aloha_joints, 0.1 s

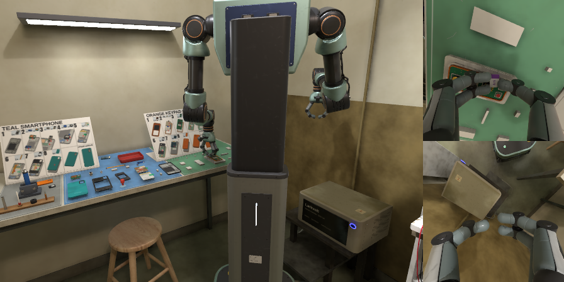R joints 16 16 97 16 -113 -76, 490 -322 230, 0 0 -100, 20 98 0, 13, tips 0 -15 130, 12 14 130, -12 15 131. L joints -1 5 83 5 -81 -124, 405 274 25, 0 0 -100, 55 83 0, 9, tips 0 15 130, 12 -12 130, -12 -11 130. Torso joints 907. Base. Camera -969 5 511, 95 17 -27, 17 -98 -3
[-0.019, 0.092, 1.446, 0.092, -1.422, -2.170, 0.07, 0.000, 0.015, 0.130, 0.012, -0.012, 0.130, -0.012, -0.011, 0.130, 0.288, 0.274, 1.695, 0.286, -1.975, -1.333, 0.10, 0.000, -0.015, 0.130, 0.012, 0.014, 0.130, -0.012, 0.015, 0.131, 0.907, 0.000, 0.000, 0.000]

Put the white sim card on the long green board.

[0.000, 0.047, 1.425, 0.047, -1.420, -2.326, 0.00, 0.000, 0.012, 0.128, 0.012, -0.009, 0.129, -0.012, -0.009, 0.129, 0.288, 0.274, 1.694, 0.287, -1.975, -1.333, 0.10, 0.000, -0.015, 0.130, 0.012, 0.015, 0.131, -0.012, 0.015, 0.131, 0.907, 0.000, 0.000, 0.000]
